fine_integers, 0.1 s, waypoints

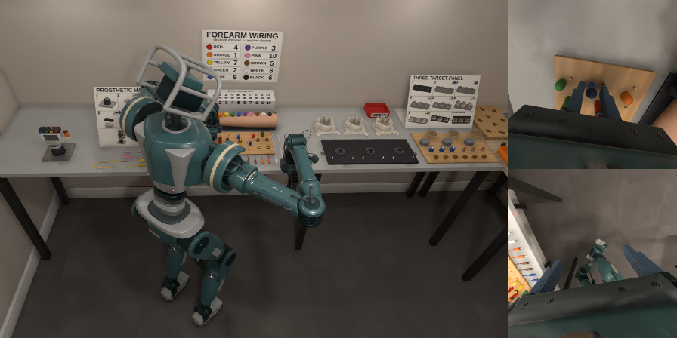R 290 -343 1022, 0 0 -100, -71 -70 0, 110. L 438 188 833, 0 0 -100, 79 61 0, 28. Base. Camera -681 -781 2120, 60 38 -71, 58 -81 6
28999,-34338,102243,28967,-12125,9,11000,43795,18755,83291,13783,28189,21,2809,0,0,0

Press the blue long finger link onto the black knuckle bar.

28898,-34398,102207,28967,-12124,9,11000,43801,18758,83299,13801,28229,-6,48,-10,15,4
